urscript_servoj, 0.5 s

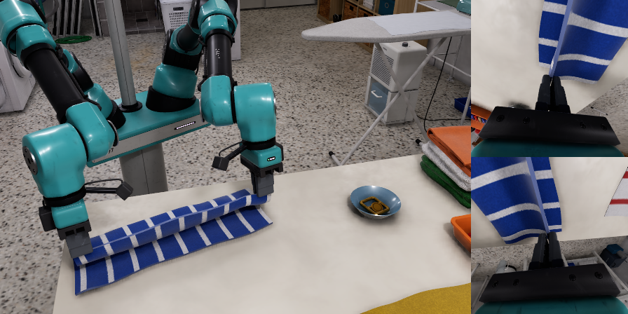R joints 7 41 81 -28 48 -72, 732 -416 956, 18 -3 -98, 97 -17 19, 4. L joints -25 63 59 -25 58 -64, 794 -35 954, 18 -3 -98, -97 17 -18, 4. Camera 1377 -511 1513, -69 48 -54, 58 81 -2
servoj([0.1182, 0.7122, 1.4190, -0.4820, 0.8292, -1.2509]) # right
rq_move(243) # right
servoj([-0.4310, 1.0951, 1.0374, -0.4343, 1.0171, -1.1102]) # left
rq_move(244) # left

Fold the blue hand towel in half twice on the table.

servoj([0.1386, 0.8080, 1.3372, -0.4893, 0.8062, -1.2609]) # right
rq_move(237) # right
servoj([-0.4088, 1.1922, 0.9298, -0.4327, 1.0183, -1.1357]) # left
rq_move(236) # left
